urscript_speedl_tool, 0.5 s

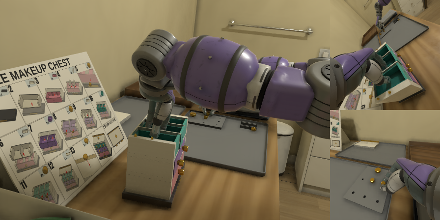R 203 399 1212, -15 84 -53, -96 1 29, 3, tips 16 33 124, 16 57 126, 6 44 65, -10 41 57. L 6 289 683, -12 99 3, -21 0 -98, 24, tips 15 -27 124, 21 -66 125, 4 -66 125, -12 -67 122. Base. Camera 426, 3 32 95, 100 -9 0

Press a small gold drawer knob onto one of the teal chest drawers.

speedl(in_tool([0.005, 0.001, -0.006, 0.00, 0.00, 0.00]), a=5) # right
rq_move(255) # right
set_thumb([0.000, 0.005, -0.001]) # right
set_index([0.001, -0.005, -0.003]) # right
set_middle([0.000, 0.001, -0.003]) # right
set_ring([0.000, 0.003, -0.002]) # right
speedl(in_tool([0.000, 0.000, 0.000, 0.00, 0.00, 0.00]), a=5) # left
rq_move(191) # left
set_thumb([0.000, 0.000, 0.000]) # left
set_index([0.000, 0.000, 0.000]) # left
set_middle([0.000, 0.000, 0.000]) # left
set_ring([0.000, 0.000, 0.000]) # left
set_base([0.000, 0.000, 0.000])
